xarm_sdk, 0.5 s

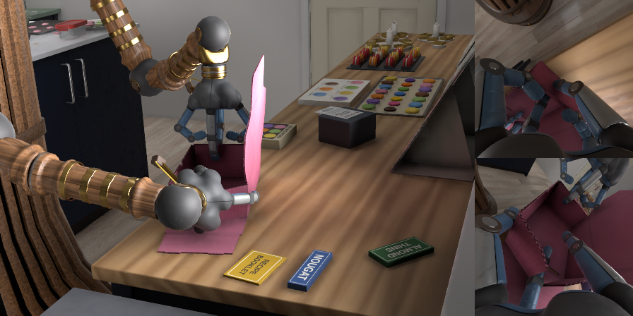R 634 -131 840, -23 91 -33, 97 25 0, 168, tips 0 -96 180, 32 6 190, 1 91 182, -20 1 187. L 557 73 868, 1 -9 -100, -25 96 -9, 11, tips 0 11 181, 35 0 132, 0 -20 181, -34 0 132. Base. Camera 1238 -1340 1411, -38 86 -34, 92 39 -5
right.set_servo_cartesian([633.9, -130.6, 840.2, 179.7, -70.7, 104.5])
right.set_gripper_position(729)
right.move_thumb(0.0, -95.8, 180.0)
right.move_index(31.7, 5.7, 190.0)
right.move_middle(0.6, 91.4, 181.5)
right.move_ring(-19.6, 1.0, 186.6)
left.set_servo_cartesian([557.1, 72.7, 867.6, -175.0, -0.5, -165.2])
left.set_gripper_position(48)
left.move_thumb(0.0, 10.8, 181.2)
left.move_index(34.7, -0.2, 131.8)
left.move_middle(0.2, -19.8, 181.4)
left.move_ring(-34.3, 0.2, 131.7)
base.move(0.0, 0.0, 0.0)

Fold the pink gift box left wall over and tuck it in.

right.set_servo_cartesian([631.2, -128.8, 834.0, 181.2, -72.8, 103.3])
right.set_gripper_position(665)
right.move_thumb(0.0, -94.9, 180.2)
right.move_index(31.6, 5.8, 189.9)
right.move_middle(0.0, 85.2, 182.5)
right.move_ring(-34.4, 2.2, 190.5)
left.set_servo_cartesian([558.7, 72.1, 866.5, -170.3, -0.1, -165.4])
left.set_gripper_position(1)
left.move_thumb(0.0, -14.4, 164.8)
left.move_index(34.0, 0.2, 132.1)
left.move_middle(0.2, -2.3, 172.2)
left.move_ring(-34.4, 0.1, 131.8)
base.move(-0.1, 0.0, 0.0)
